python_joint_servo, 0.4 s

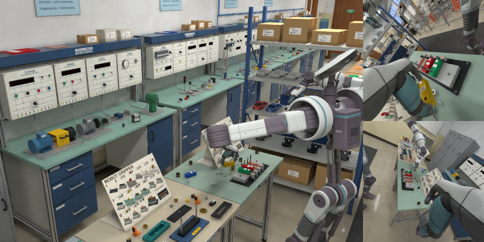R joints 108 74 -96 97 125 -72 -62, 598 -401 383, 0 0 -100, 17 99 0, 22, tips 24 29 133, 25 88 135, 9 54 92. L joints 80 71 -96 111 108 -41 -76, 533 287 118, 22 -1 -98, 7 100 0, 52, tips 21 -8 153, 22 -106 154, 9 -55 79. Torso joints 558. Base. Camera -1104 1653 1169, 81 -49 -34, -52 -86 0
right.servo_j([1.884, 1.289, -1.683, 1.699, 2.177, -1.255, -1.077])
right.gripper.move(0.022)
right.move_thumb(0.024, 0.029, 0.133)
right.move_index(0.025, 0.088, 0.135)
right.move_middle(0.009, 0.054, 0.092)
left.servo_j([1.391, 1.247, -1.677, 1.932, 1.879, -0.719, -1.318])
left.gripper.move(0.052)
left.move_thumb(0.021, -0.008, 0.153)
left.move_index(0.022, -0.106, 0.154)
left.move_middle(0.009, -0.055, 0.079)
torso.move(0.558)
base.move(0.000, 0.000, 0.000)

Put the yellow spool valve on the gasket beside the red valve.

right.servo_j([1.880, 1.288, -1.685, 1.696, 2.178, -1.254, -1.080])
right.move_thumb(0.025, 0.029, 0.133)
left.servo_j([1.442, 1.123, -1.643, 1.873, 2.025, -1.023, -1.661])
left.gripper.move(0.037)
left.move_thumb(0.022, -0.034, 0.151)
left.move_index(0.024, -0.080, 0.152)
torso.move(0.559)
